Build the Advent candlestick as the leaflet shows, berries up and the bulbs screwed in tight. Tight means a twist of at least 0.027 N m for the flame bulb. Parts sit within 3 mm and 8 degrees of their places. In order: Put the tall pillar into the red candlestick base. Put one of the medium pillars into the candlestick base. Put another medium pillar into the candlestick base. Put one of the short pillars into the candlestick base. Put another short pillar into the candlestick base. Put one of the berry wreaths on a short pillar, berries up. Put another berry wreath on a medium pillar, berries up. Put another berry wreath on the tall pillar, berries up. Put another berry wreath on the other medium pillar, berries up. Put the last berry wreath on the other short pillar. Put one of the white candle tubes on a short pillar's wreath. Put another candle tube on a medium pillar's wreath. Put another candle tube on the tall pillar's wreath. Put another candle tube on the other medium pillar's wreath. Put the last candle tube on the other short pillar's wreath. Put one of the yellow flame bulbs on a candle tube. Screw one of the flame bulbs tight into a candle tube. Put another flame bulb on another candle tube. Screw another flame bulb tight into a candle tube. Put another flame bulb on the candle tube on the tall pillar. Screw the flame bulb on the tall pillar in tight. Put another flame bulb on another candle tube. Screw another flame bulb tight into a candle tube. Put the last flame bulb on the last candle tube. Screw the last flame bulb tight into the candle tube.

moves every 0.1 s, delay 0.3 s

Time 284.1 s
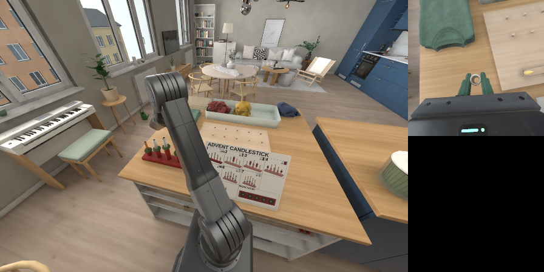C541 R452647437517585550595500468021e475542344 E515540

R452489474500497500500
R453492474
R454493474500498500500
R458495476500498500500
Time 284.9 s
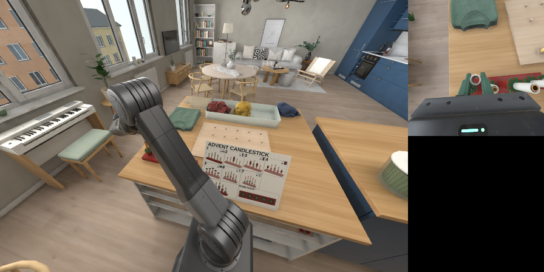C541 R413638416514585551596500474021e459542329 E515540

R497508498
R500505499500499501500
hold
hold
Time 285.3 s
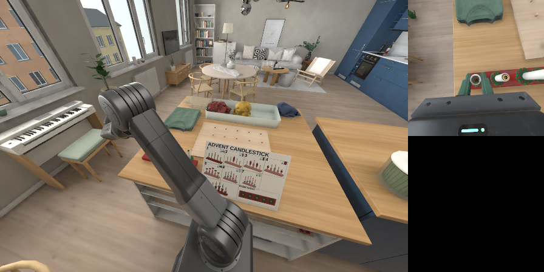C541 R406641412514585551597500474021e454545327 E515540

hold
hold
hold
R502499500
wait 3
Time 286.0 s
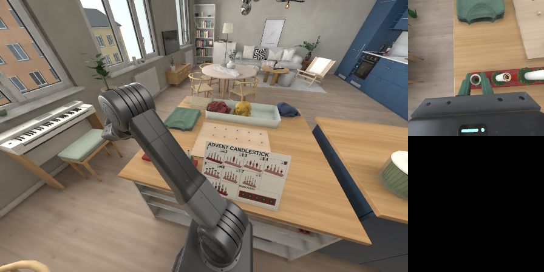C541 R406642412513585551597500475021e454545327 E515540

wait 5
R501500500
R500502500
R500505499
R500507499
R501505499
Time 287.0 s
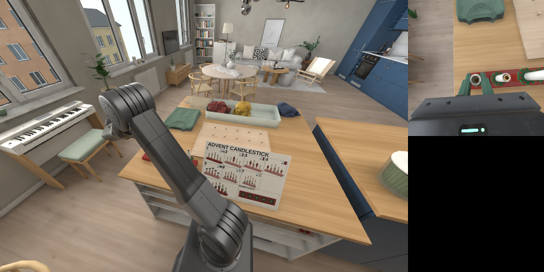C541 R406642412513585551597500475021e454545327 E515540

hold
hold
hold
R500504500
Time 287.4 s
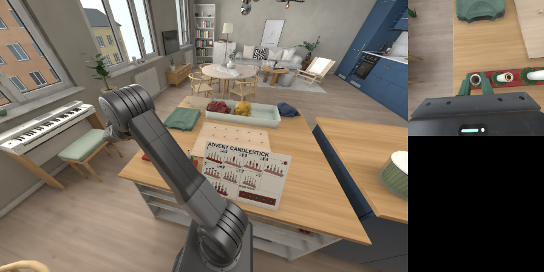C541 R406645412513585551597500475021e453546328 E515540

R500509500
R501518499
R501524499500500500500
R501527499
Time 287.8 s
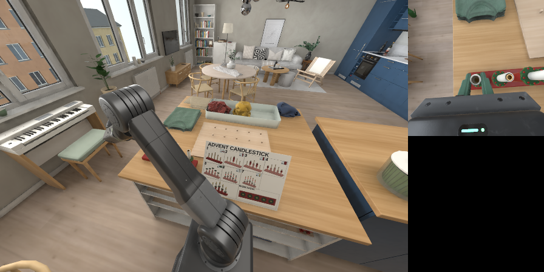C541 R405646413513585551597500475021e453546328 E515540

R501524498
R501518498
R501511498500500500519
R501505499
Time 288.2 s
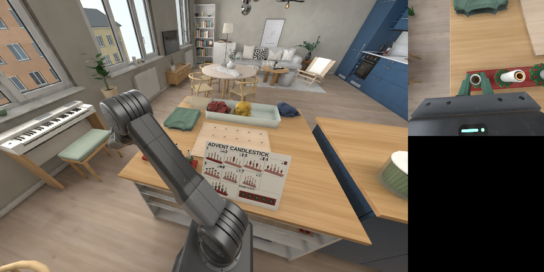C541 R406656412513585551597500475021e450551330 E515540

hold
hold
hold
hold
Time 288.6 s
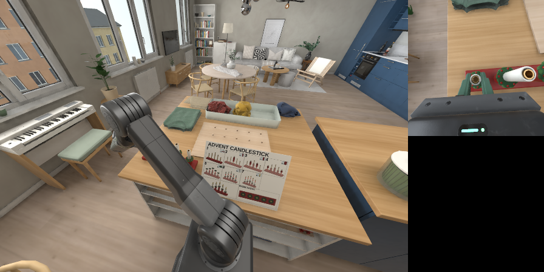C541 R406661412513585551597500475026e448554332 E515540

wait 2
R501492500
R501483500
R503470500
R507462501499501500500
R519459504498502501500
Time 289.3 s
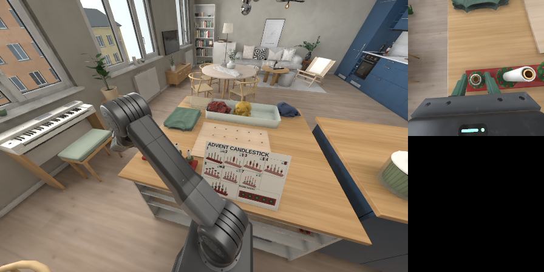C541 R406660412513585551597500475040e449553332 E515540

R533463506498503501494
R545476509497505501500
R551490512496506501500
R554502512496505501500
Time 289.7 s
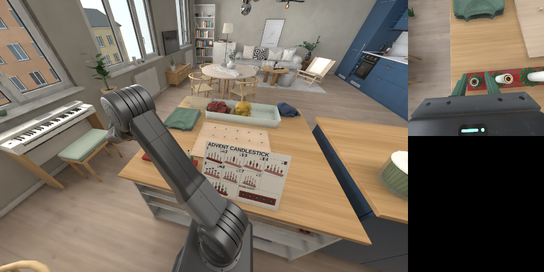C541 R409645413513586550597500474040e455545329 E515540

R555507509496505501500
R555508507496506501500
R555507506496506502500
R556508504496506502500
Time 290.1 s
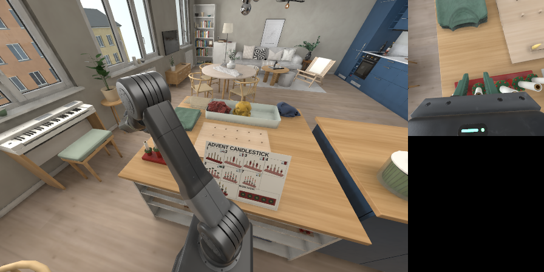C541 R430640418515588544594500467034e466538331 E515540

R556508501496506501500
R555508498496505501500
R555508496496505502500
R555508494497506502500
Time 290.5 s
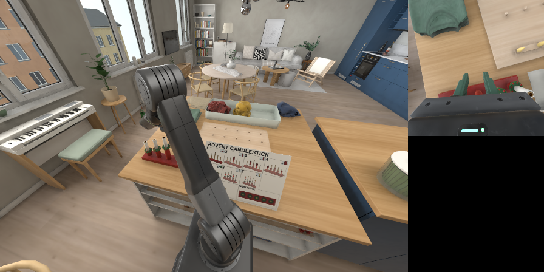C541 R453644422516591537591500459034e477535335 E515540

R555509493497506502500
R555509492496505502500
R555508491496505502500
R554508490496506502500
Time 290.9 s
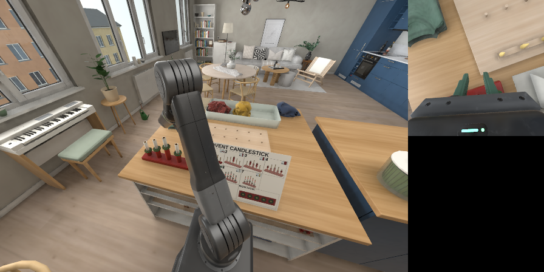C541 R477648421517594531588500452034e487532337 E515540

R554508490497506502500
R556508490497505502500
R557508489496505502500
R555509489496506502500
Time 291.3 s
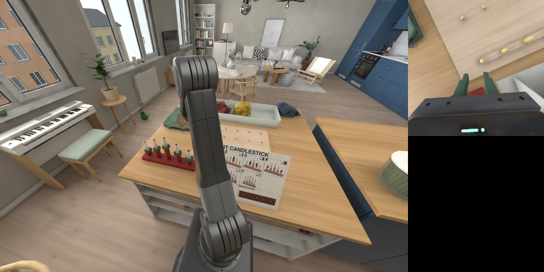C541 R500652418516596524583500445034e497530340 E515540

R553509490497506502500
R553509490497505502500
R554509491497505503500
R554509490497506503500
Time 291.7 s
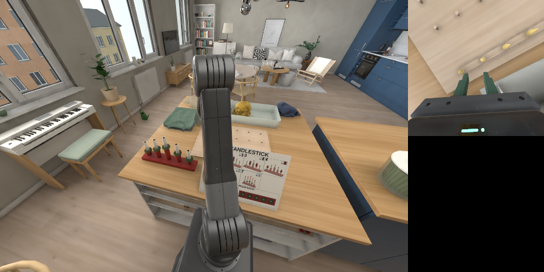C541 R524656414514598517579500438034e509530342 E515540

R554509489497506502500
R554507488497505502500
R554506489497505503500
R553507489497506503500
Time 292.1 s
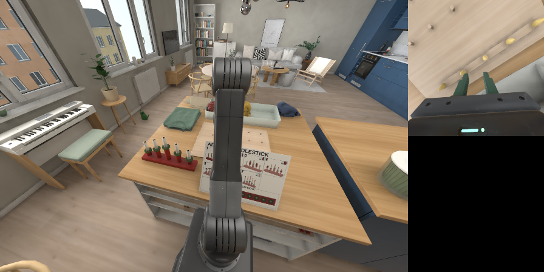C541 R547660411510599512573500432034e521533346 E515540

R552509490497506503500
R552509490497505503500
R552507490497505502500
R549506491498505502500
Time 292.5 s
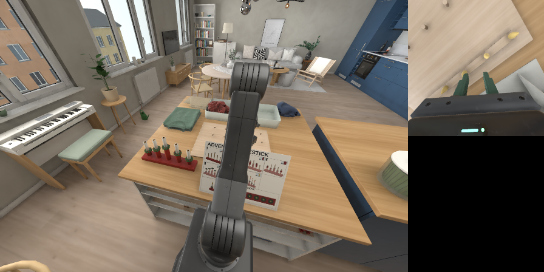C541 R570664407507600507568500426034e535537349 E515540

R544506492498505502500
R536505494498504502500
R526505496
R515507497499501501500
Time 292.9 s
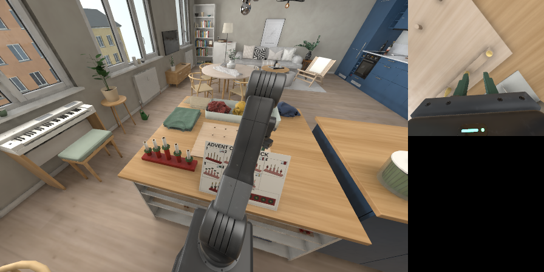C541 R592667403502600502562500421034e549543351 E515540

R506507498
R501505499
hold
hold
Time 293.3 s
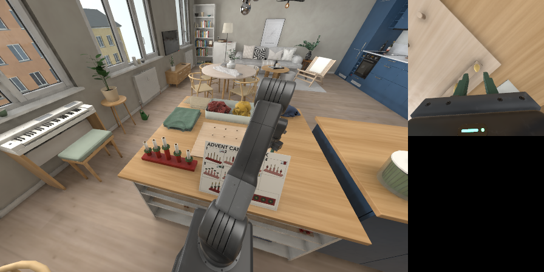C541 R604670402500600500559500419034e557548353 E515540

hold
hold
hold
R497500499
hold
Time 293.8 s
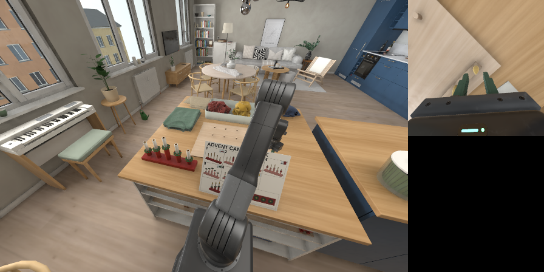C541 R605672401500600499558500419034e558549353 E515540

hold
hold
R499505499
R498513499
R498522499
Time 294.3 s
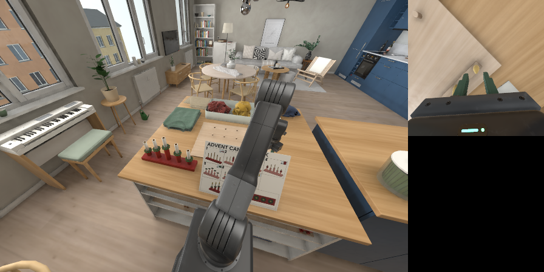C541 R604672401500600499558500419034e558549353 E515540

R499526499
R500521499
R500513499
R499505500
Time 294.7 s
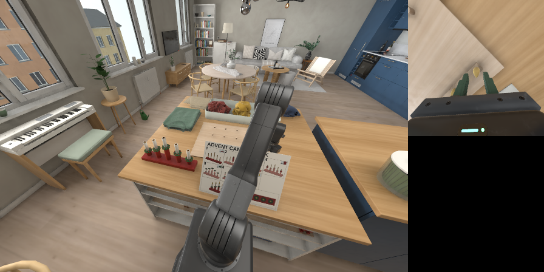C541 R604679401500600499558500419034e559552355 E515540

hold
R499500499
R499500499500501500475
hold
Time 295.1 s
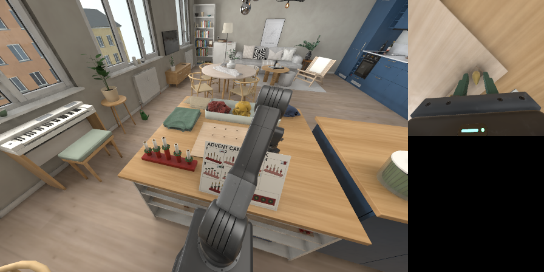C541 R604684401500600499558500419034e560556358 E515540

hold
hold
hold
hold
